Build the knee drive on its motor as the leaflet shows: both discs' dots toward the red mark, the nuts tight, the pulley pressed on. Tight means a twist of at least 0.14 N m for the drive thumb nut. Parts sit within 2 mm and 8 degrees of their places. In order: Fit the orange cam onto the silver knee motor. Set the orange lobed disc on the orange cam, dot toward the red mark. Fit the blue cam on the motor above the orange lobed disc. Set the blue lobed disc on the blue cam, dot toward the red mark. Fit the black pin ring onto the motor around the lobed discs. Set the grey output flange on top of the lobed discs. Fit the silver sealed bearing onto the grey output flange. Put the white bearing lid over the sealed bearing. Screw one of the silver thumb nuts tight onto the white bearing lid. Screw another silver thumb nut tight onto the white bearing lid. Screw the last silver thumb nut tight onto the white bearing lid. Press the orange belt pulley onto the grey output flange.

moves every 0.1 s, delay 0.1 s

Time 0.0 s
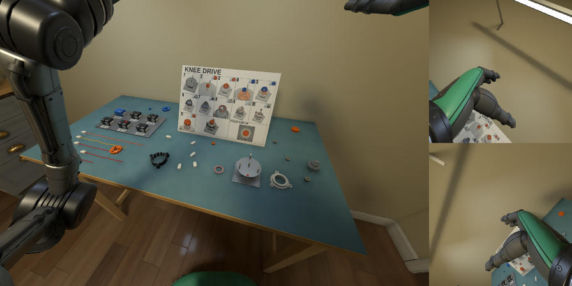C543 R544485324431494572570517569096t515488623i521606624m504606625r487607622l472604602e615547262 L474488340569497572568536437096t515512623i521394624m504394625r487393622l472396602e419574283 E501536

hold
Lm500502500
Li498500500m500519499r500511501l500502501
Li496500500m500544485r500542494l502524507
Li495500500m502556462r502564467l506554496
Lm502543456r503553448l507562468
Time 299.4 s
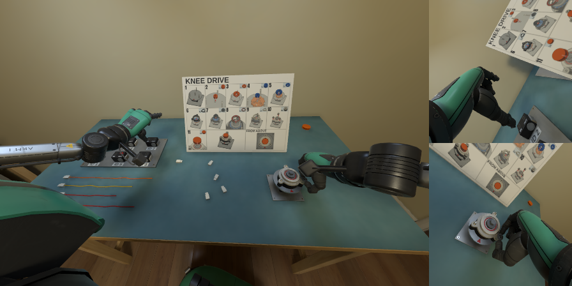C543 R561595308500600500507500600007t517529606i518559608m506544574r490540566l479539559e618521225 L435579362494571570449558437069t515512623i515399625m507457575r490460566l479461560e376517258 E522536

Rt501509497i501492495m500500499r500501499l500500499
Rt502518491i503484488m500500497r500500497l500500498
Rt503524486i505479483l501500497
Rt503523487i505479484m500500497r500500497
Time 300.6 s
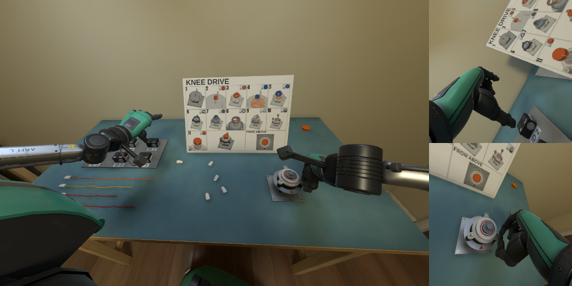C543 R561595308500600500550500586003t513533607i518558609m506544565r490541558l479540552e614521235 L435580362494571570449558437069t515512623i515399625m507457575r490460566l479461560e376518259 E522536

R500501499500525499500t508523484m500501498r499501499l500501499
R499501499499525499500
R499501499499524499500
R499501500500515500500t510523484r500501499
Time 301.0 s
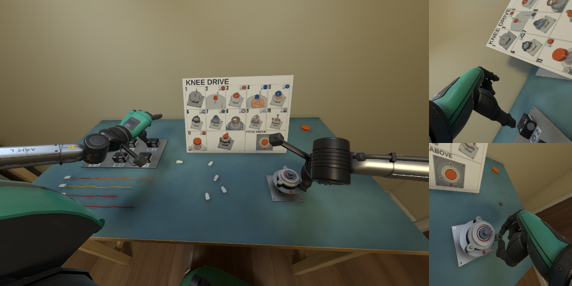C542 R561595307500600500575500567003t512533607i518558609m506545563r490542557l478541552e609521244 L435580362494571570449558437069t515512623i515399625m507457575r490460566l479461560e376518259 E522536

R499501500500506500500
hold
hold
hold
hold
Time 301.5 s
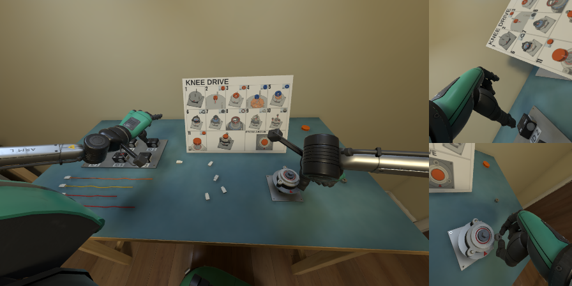C542 R561595307500600500583500556002t513534607i518557609m506545563r490542556l478541551e607522247 L435580362494571570449558437069t515512623i515399625m507457575r490460566l479461560e376518259 E522536

hold
hold
hold
Rt511523483i506478483
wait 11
Rt512523482i506478484
hold
hold
Rt506521485i505478483
R496500505t506523485i506476482
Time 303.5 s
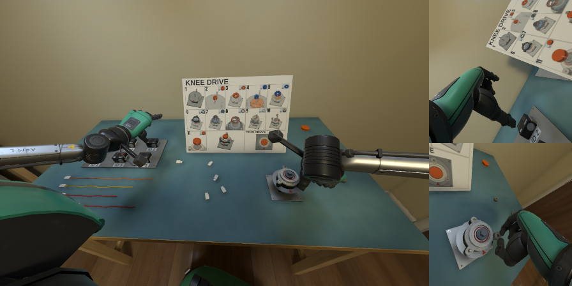C542 R561596306500600500583500555000t516535606i518556609m506545563r490542556l478541551e607522247 L435580362494571570449558437069t515512623i515399625m507457575r490460566l479461560e376518259 E522536

hold
R495500505500498500500t504516491i503484489
R492500505500495500500t502496503i500500499m500500502r500500501l500500501
R492500506500494500500t502490504i499506500r500497503l500499504
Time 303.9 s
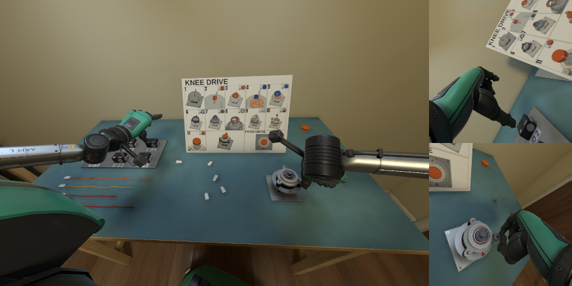C542 R562596307500600500583500556000t514544602i519553608m506545563r490542556l478541551e607522247 L435580362494571570449558437069t515512623i515399625m507457575r490460566l479461560e375518259 E522536

R492501505500494501500t503486505i498509500m500498507r500498506l500499503
Rt504483505i499511500m500499507r500499504l501497504
R492500503500497500500t506480507i499507500r500500503l501499503
Rt510479507i500503500m500500505r500500502l501499503
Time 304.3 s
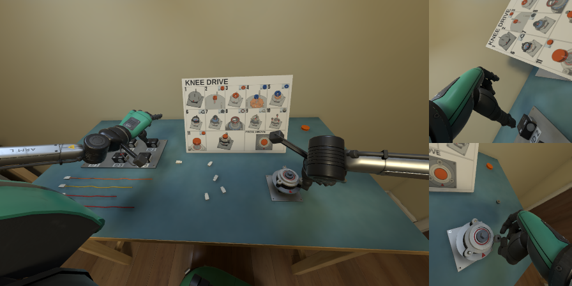C542 R562596308500600500580500560000t510538601i518563608m506543570r490540561l478539555e608522245 L435580362494571570449558437069t515512623i515399625m507457575r490460566l479461560e375518259 E522536

Rt512481506r500500502
R494501502t512488503m500500503r500500502l500500502
Rt500505499r500500502l500500502
Rt497509499r500500502
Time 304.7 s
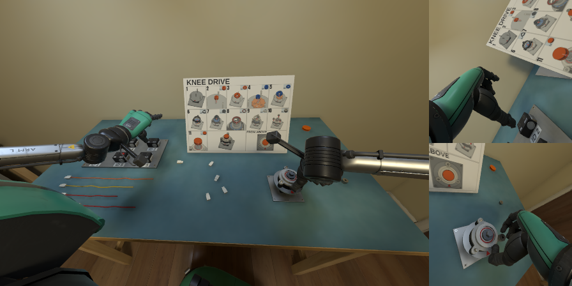C543 R561596308500600500579500561021t521518608i518565608m506543574r490540564l479539558e608522246 L435580362494571570449558437069t515512623i515399625m507457575r490460566l479461560e377518258 E522536

Rt496511499r500500502
Rt498507498
R500499500
R501499499t500501499
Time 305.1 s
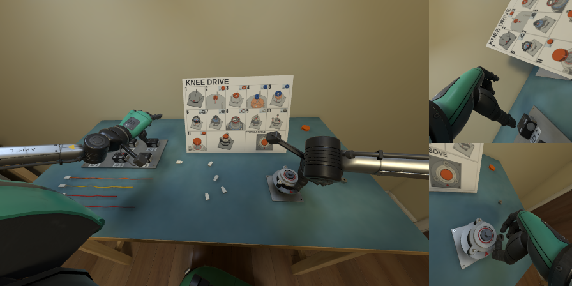C542 R560596308500600500579500562010t517529607i518565608m506543574r490540566l479539559e608522246 L435580362494571570449558437069t515512623i515399625m507457575r490460566l479461560e376518259 E522536

Rt500501499
hold
Rt500501500
hold
Rt500500501
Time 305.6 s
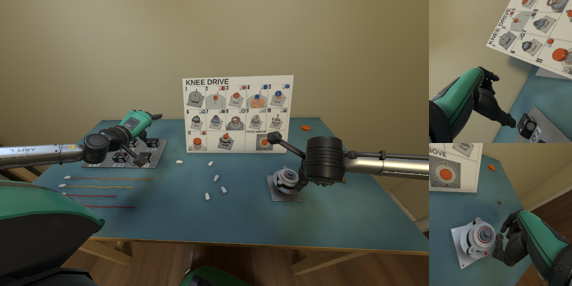C543 R561596308500600500579500562009t518530606i518565608m506543574r490540566l479539559e608522246 L435580362494571570449558437069t515512623i515399625m507457575r490460566l479461560e376518259 E522536

hold
hold
hold
hold
hold
hold
Rt500501499
hold
hold
hold
Rt500501500
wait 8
R501500501500477500500i500499500e512496481
R501500501499454501500t500502500
R501499500499444501500e526501451
R502499501500446501500t500501500i500497500
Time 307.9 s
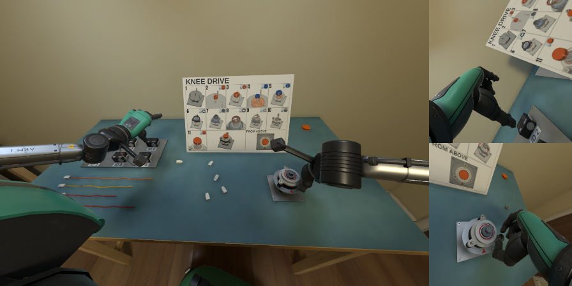C543 R561595308500600499556501583009t518530606i518564608m506543574r490540566l479539559e613521238 L435580362494571570449558437069t515512623i515399625m507457575r490460566l479461560e377517258 E522536

R501499501502465501500t500499500i501495500e511501471
Rt500499500
Ri501495500
Ri500495500
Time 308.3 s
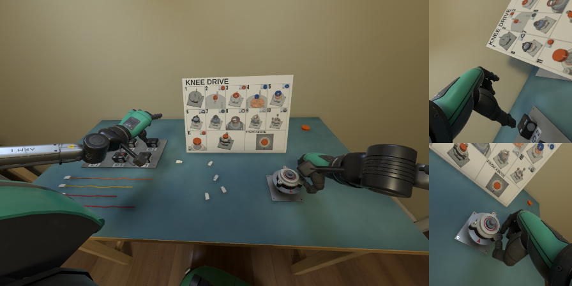C542 R561595308500600500508500600007t518529607i519560608m506543574r490540566l479539559e617522226 L435580362494571570449558437069t515512623i515399625m507457575r490460566l479461560e376518259 E522536

R500500500500499500500i499499500
Rt501510496i501493495m500500498r500500499l500500499
Rt502519490i503485489m500500497r500500497l501500497
Rt503525486i505480485m500500497
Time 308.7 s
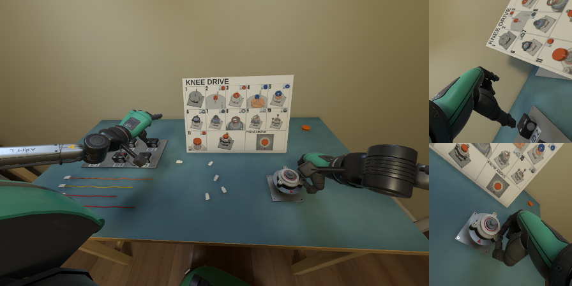C543 R561596308500600500507500600006t518530607i518558608m506543574r490540566l479539559e618522226 L435580362494571570449558437069t515512623i515399625m507457575r490460566l479461560e376518259 E522536

Rm500500497r500500497
R500500500500502500500t502524486i504478484m500500497r500500497l501500497
R500500500499511500500t503524485m500500497
R500500500499519500500i505477483m500500497r500500497
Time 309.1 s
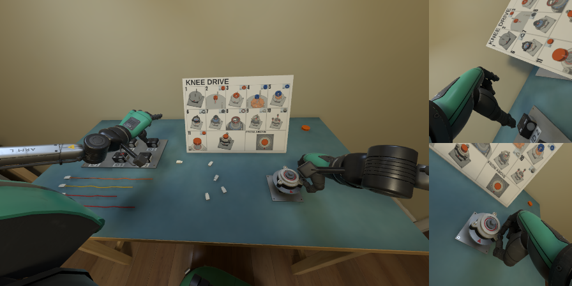C542 R561596308500600500508500600004t517532607i518558608m506543570r490540562l479539556e618522226 L435580362494571570449558437069t515512623i515399625m507457575r490460566l479461560e376518259 E522536

R500500500500524500500m500500497r500500497l500500498
R500501499500525500500
R501501499500525500500m500500497r500501498l500501498e489497522
R501501499499525499500
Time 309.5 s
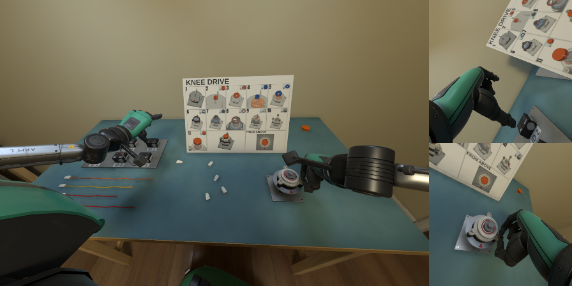C543 R561595308500600500538500592003t514533607i519559609m506543566r490540559l479539553e616522233 L435580362494571570449558437069t515512623i515399625m507457575r490460566l479461560e376518259 E522536

R501501499499525499500
R500501499500525500500t509523484m500501498r499501499l500501499
R500501499500525500500
R500501500499524499500e485500522
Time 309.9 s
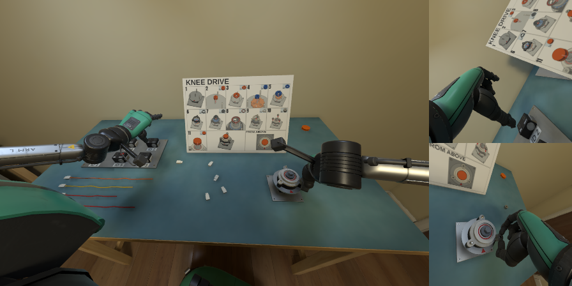C543 R561595308500600500565500576003t512533607i519558609m506543564r490541558l479540552e611522242 L435580362494571570449558437069t515512623i515399625m507457575r490460566l479461560e376518259 E522536

R499501500499516499500r500501499l500501499
hold
hold
Rt511523484m500501500r500501499
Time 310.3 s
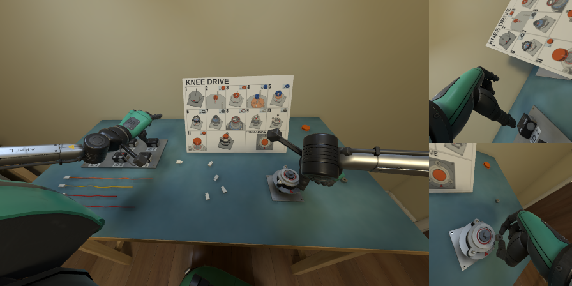C543 R561595307500600500583500556003t511533607i519558609m506544563r490542557l478542551e607521247 L435580362494571570449558437069t515512623i515399625m507457575r490460566l479461560e376518259 E522536

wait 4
Rt512523483i505478483
hold
hold
R499501501
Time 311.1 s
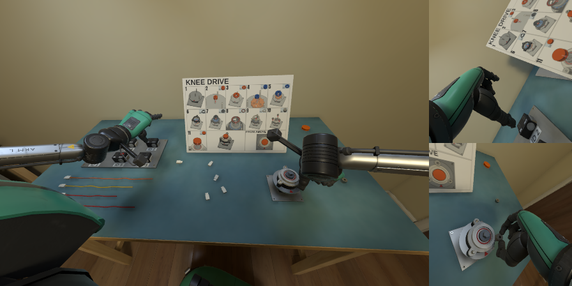C542 R561595307500600500583500556003t512534607i518558608m506545563r490543556l478542551e607521247 L435580362494571570449558437069t515512623i515399625m507457575r490460566l479461560e376518259 E522536

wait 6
Rt511523483i505478485
hold
hold
hold
hold
hold
Rt511524482
Rt511523485i505480486
R498501503500498500500t506511494i502490495
R497502504500495500500t500499500i500499500
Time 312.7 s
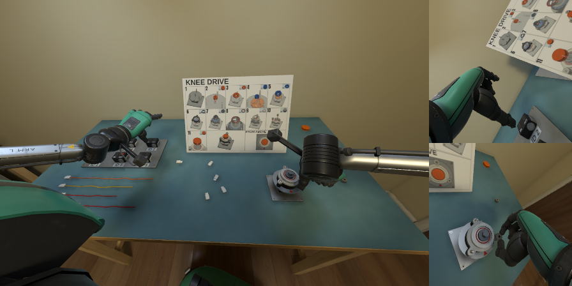C542 R561595307500600500583500556003t513534607i518558608m506545563r490543556l478542551e607521247 L435580362494571570449558437069t515512623i515399625m507457575r490460566l479461560e376518259 E522536

R497502504500495500500i500501500
R498502504500496501500t500498500i500502500
Rt501497500i500502500
Rt502495501i500504500
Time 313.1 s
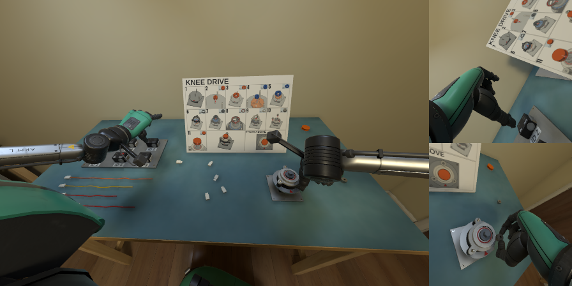C543 R561596308500600500580500560005t512532607i518559609m506545563r490543556l478542551e608522246 L435580362494571570449558437069t515512623i515399625m507457575r490460566l479461560e376518259 E522536

Rt504495499i499505499m500499505r500500503l500499504
R500500500t505497499m500498507r500499504l500499503
Rt504501499i500502499m500498507r500498507l501498506
Rm500500506r500499504l500499503
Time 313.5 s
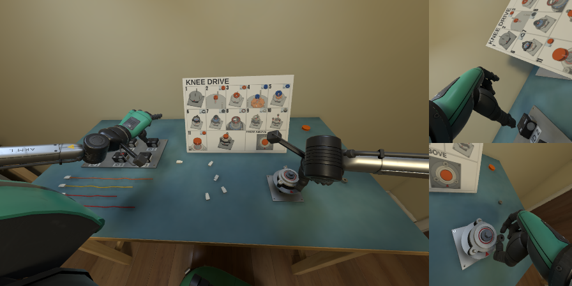C543 R561596308500600500579500561012t514527607i518564608m506545565r490542557l478541552e608522246 L435580362494571570449558437069t515512623i515399625m507457575r490460566l479461560e376517258 E522536

Rt501503500m500500505r500500504
Rr500500502l500500502
Rr500500502
R499500500r500500502
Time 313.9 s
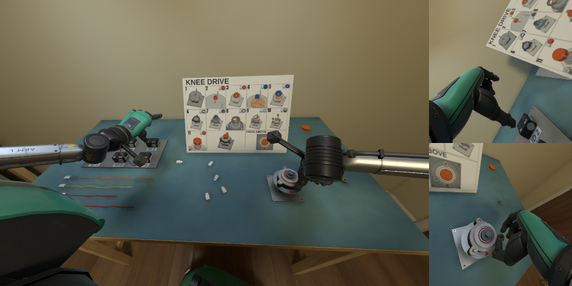C543 R560596308500600500579500561010t518529607i518565608m506543574r490541564l478540557e608522246 L435580362494571570449558437069t515512623i515399625m507457575r490460566l479461560e376518258 E522536

Rr500500502l500500502
hold
Rr500499501
Rl501500501
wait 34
R500492500
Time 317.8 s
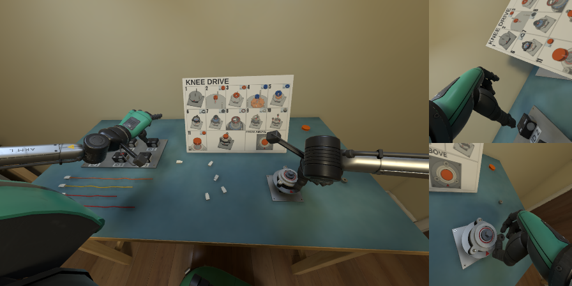C543 R560596308500600500579500561009t518530607i518565608m506543574r490540566l479539560e608522246 L435580362494571570449558437069t515512623i515399625m507457575r490460566l479461560e376518258 E522536

R503483502500499499500t499497500i499503500
R520478512502500497500t499496500
R539478522506500494500i499503500e510491482
R552481520514500489500e514494475
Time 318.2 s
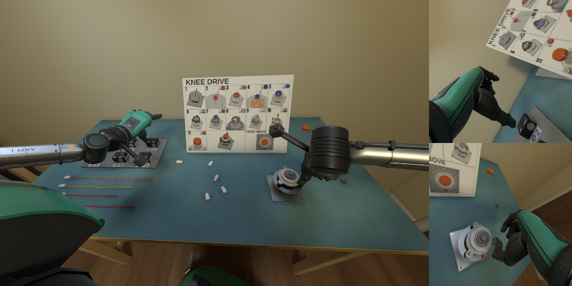C543 R562591309501600500579499562011t517529607i518566608m506543574r490540566l479539560e609520244 L435580362494571570449558437069t515512623i515399625m507457575r490460566l479461560e376518258 E522536

R558484512523500482500e517499470
R559488500528500477500e518507467
R557491492529499475500
R557495484523493475500e521528447
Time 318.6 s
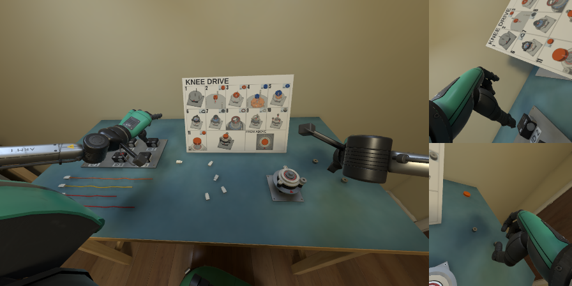C543 R585583316520595524576469558015t517526607i517568608m506543574r490540566l479539560e615519232 L435580362494571570449558437069t515512623i515399625m507457575r490460566l479461560e376517258 E522536

R558496478513488475500e521537424
R558497469500486478500e511539405
R556497463491486481500e496532400
R552497457486486484500e481524402
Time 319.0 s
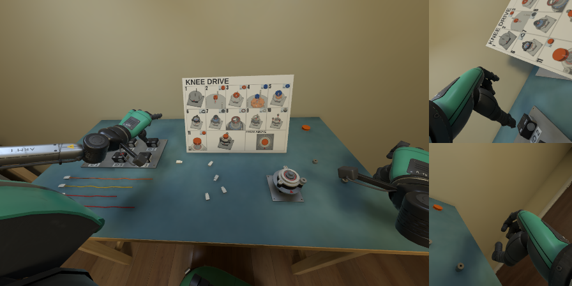C543 R613580308547573549548432555015t517526607i517568608m506543574r490540566l479539560e622532202 L435580362494571570449558437069t515512623i515399625m507457575r490460566l479461560e376517258 E522536

R546497453485486486500e470518410
R536498453487486488500
R527500455490488489500
R517499466494491492500
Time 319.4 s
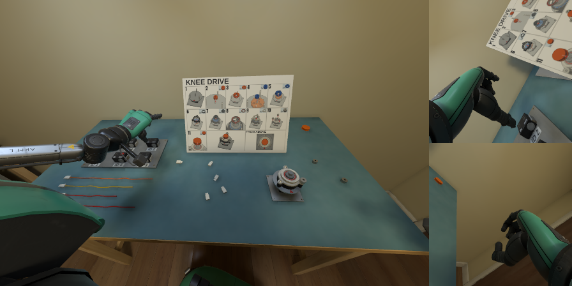C543 R633579289553572544521438576015t517526607i517568608m506543574r490540566l479539560e611540166 L435580362494571570449558437069t515512623i515399625m507457575r490460566l479461560e376518259 E522536

R509500477497494496500
R504500489
R502500497499499500500
hold
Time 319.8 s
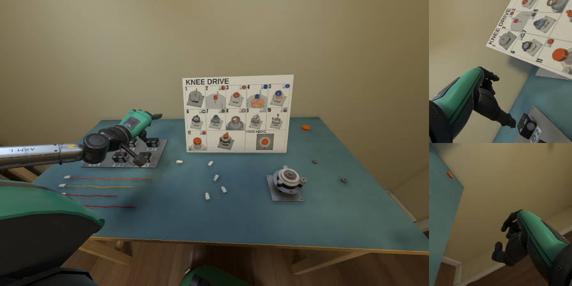C543 R638579278555571545508442581015t517526607i517568608m506543574r490540566l479539560e602540154 L435580362494571570449558437069t515512623i515399625m507457575r490460566l479461560e376517259 E522536

R500500501500500500500
R500499500
hold
hold
hold
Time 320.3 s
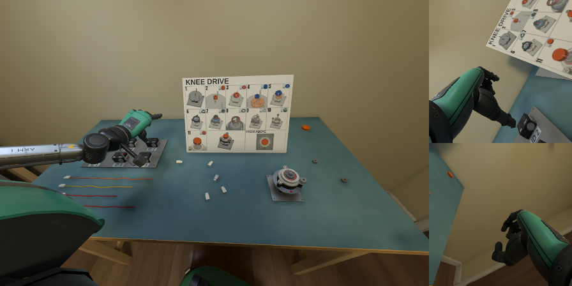C543 R638579278554571545508442581015t517526607i517568608m506543574r490540566l479539560e602540154 L435580362494571570449558437069t515512623i515399625m507457575r490460566l479461560e376517258 E522536

hold
B500496502
B499490505
B499483509
B499476512
R502501499 B499469515
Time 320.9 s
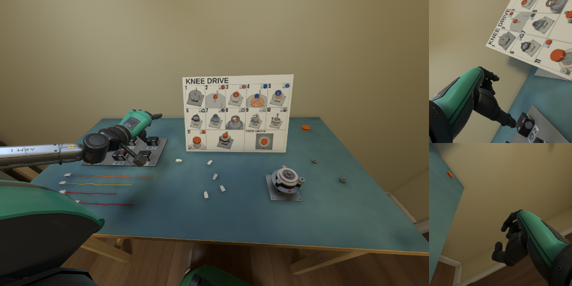C543 R638579278555571545508442581015t517526607i517568608m506543574r490540566l479539560e603540154 L435580362494571570449558437069t515512623i515399625m507457575r490460566l479461560e377517258 E522536

B498464518
B498458521
B497453524
B497449526
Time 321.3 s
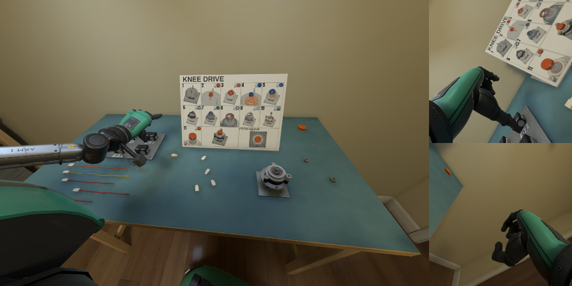C543 R638579278555571545508442581015t517526607i517568608m506543574r490540566l479539560e602540154 L435580362494571570449558437069t515512623i515399625m507457575r490460566l479461560e377517258 E522536

B498447527
B498444528
B497443529
B497442529
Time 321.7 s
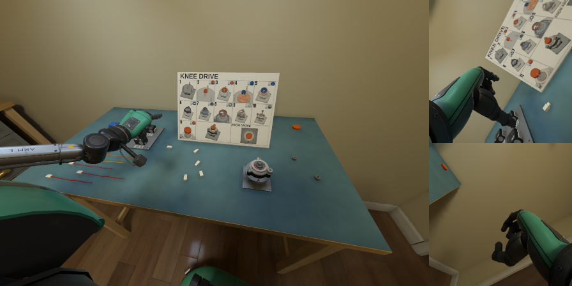C543 R638579278555571545508442581015t517526607i517568608m506543574r490540566l479539560e602540154 L435580362494571570449558437069t515512623i515399625m507457575r490460566l479461560e376517259 E522536

B498443528
B498444528
B498447527
B498451525
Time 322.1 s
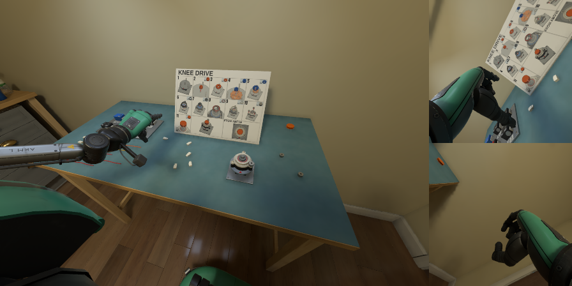C542 R638579278554571545508442581015t517526607i517568608m506543574r490540566l479539560e602540154 L435580362494571570449558437069t515512623i515399625m507457575r490460566l479461560e376518259 E522536

B498455522
B497460520
B498466517
B498472514
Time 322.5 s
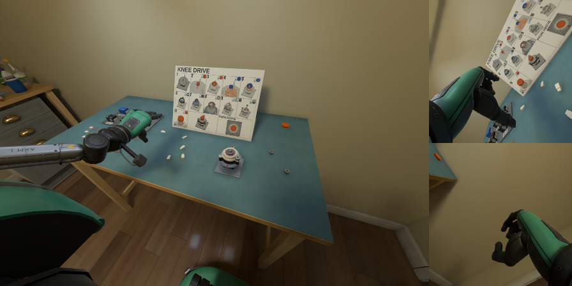C543 R638579278554571545508442581015t517526607i517568608m506543574r490540566l479539560e604540154 L435580362494571570449558437069t515512623i515399625m507457575r490460566l479461560e377517257 E522536

B499478511
B499486508
B500493504
hold
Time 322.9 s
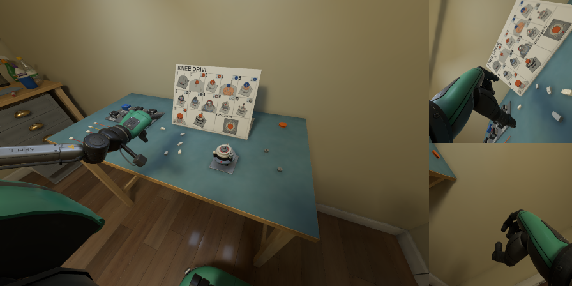C542 R638579278554571545508442581015t517526607i517568608m506543574r490540566l479539560e601540154 L435579362494571570449558437069t515512623i515399625m507457575r490460566l479461560e376517259 E522536

hold
hold
hold
hold
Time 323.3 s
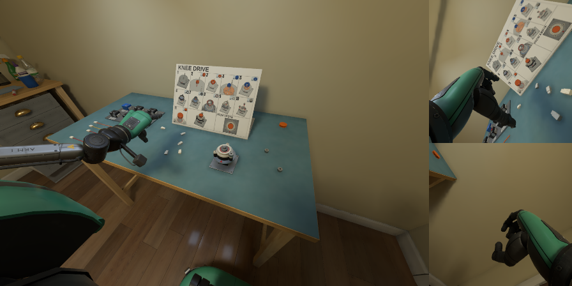C543 R638579278555571545508442581015t517526607i517568608m506543574r490540566l479539560e602540154 L435580362494571570449558437069t515512623i515399625m507457575r490460566l479461560e377517258 E522536

hold
hold
hold
hold
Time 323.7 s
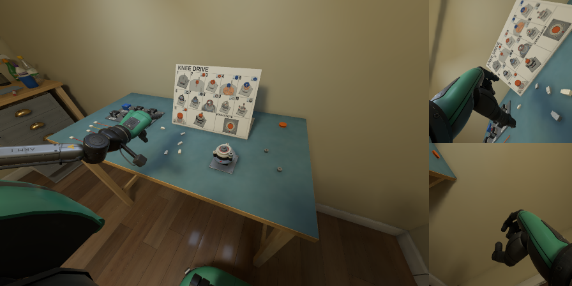C543 R638579278554571545508442581015t517526607i517568608m506543574r490540566l479539560e602540154 L435580362494571570449558437069t515512623i515399625m507457575r490460566l479461560e376517258 E522536

hold
hold
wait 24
L513494503t500491501i500503500
L529488506499500500500t500485501i500509500
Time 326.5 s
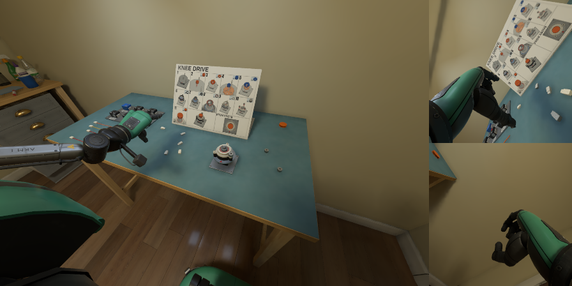C543 R638579278554571545508442581015t517526607i517568608m506543574r490540566l479539560e602540154 L435580362494571570449558437069t515512623i515399625m507457575r490460566l479461560e376517258 E522536

L545484508498500499500t500485499i500510500
L556482509499500498500t500488494i500506499
L562484508500501497500t500488487i500507491
L563487506501502495500t500489485i500511484
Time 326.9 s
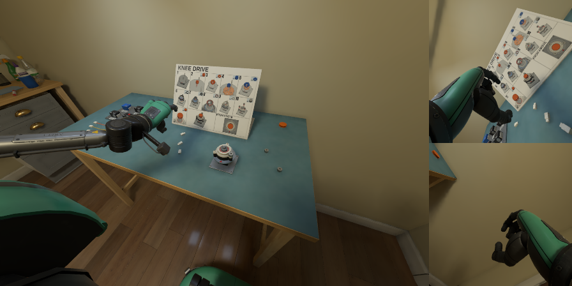C543 R638579278555571545508442581015t517526607i517568608m506543574r490540566l479539560e602540154 L453574365495572569450558436047t515495622i515410626m507457575r490460566l479461560e378524269 E522536

L563491504503502493500t501490488i501511483
L563493502504501491500t501488493i501509489
L564497501503500491500i502510496
L565500500500499491500t501495499i501506499
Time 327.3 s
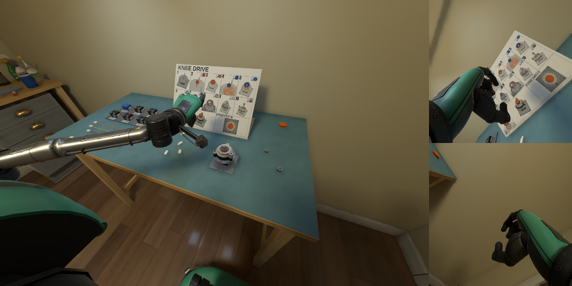C543 R638579278555571545508442581015t517526607i517568608m506543574r490540566l479539560e602540154 L483569367505570572456566439024t516479607i516424608m507457575r490460566l479461560e387545288 E522536

L565504499493498492500t500499500i500505500e557542537
L565508498487496493500t500501500i500503500e565532534
L564512498479494495500e573523532
L563516496473493498500t500498500e579514527
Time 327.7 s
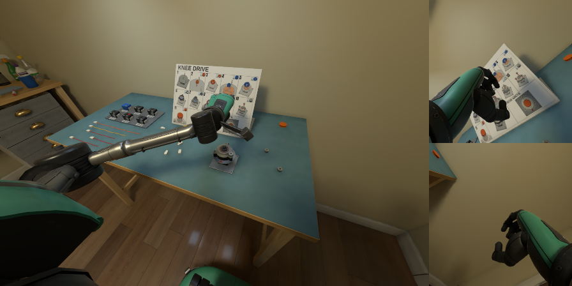C543 R638579278555571545508442581015t517526607i517568608m506543574r490540566l479539560e602540154 L511573367509578562466561428018t517477606i517431608m507457575r490460566l479461560e411564303 E522536

L561522494469492500500i500502499m500500499r500500499l500500499e581507520
L558527493468491501500t500499500i500500501r499500500e580501511
L553535490472491502500t500498499i500502499e572500501
L546540488478491502500t501499500i500499500e560501494
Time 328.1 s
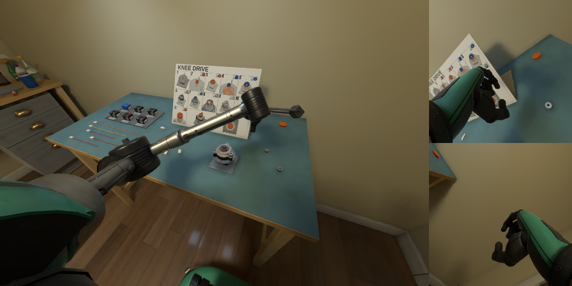C543 R638579278555571545508442581015t517526607i517568608m506543574r490540566l479539560e602540154 L535584363503597522478522405015t517475606i517432608m507457574r490460566l479461559e445568312 E522536

L534542487485493501500m500500501
L523541488492495500500r501500500
L514533491
L507521494499499500500
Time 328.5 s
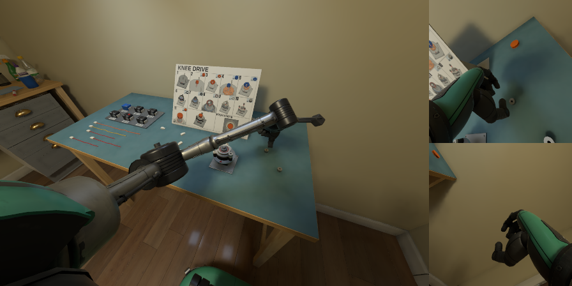C543 R638579278554571545508442581015t517526607i517568608m506543574r490540566l479539560e602540154 L549602357500600503486503401015t518474606i517432607m507457575r490460566l479461559e464570308 E522536

L502510498l500500501
hold
L500501500
hold
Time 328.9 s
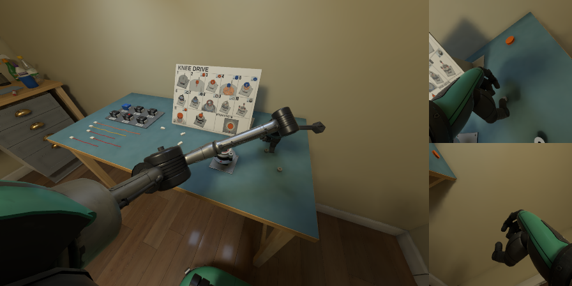C543 R638579278554571545508442581015t517526607i517568608m506543574r490540566l479539560e602540154 L550606356500600502487502401015t518474606i517432607m507457575r490460566l479461560e466572307 E522536

hold
L498501500
L497503499
L497504499500500499500
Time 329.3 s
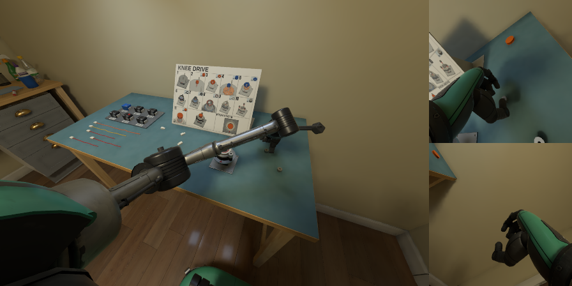C543 R638579278554571545508442581015t517526607i517568608m506543574r490540566l479539560e602540154 L550606356500600502487502401015t518474606i517432607m507457575r490460566l479461560e466572306 E522536

L497504499
L497504499
L497504499
L497505500
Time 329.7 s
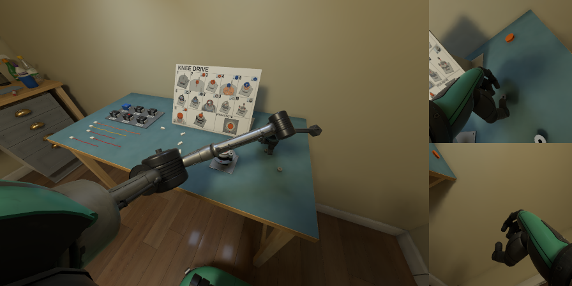C543 R638579278554571545508442581015t517526607i517568608m506543574r490540566l479539560e602540154 L549608356501600502487503401015t518474606i517432607m507457575r490460566l479461560e464573306 E522536

L497505500
L498505499
L499505499
L500505500
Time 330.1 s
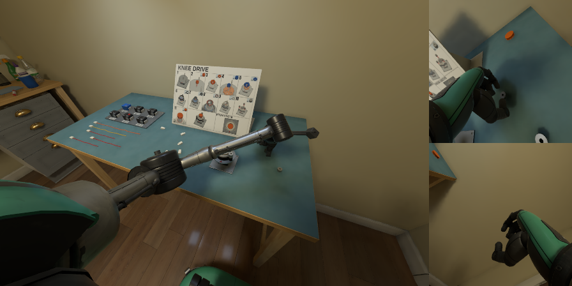C543 R638579278554571545508442581015t517526607i517568608m506543574r490540566l479539560e602540154 L548611356501600503487503401015t518474606i517432607m507457575r490460566l479461560e463574306 E522536

L500505500
L500505500
L500505500
L500505500
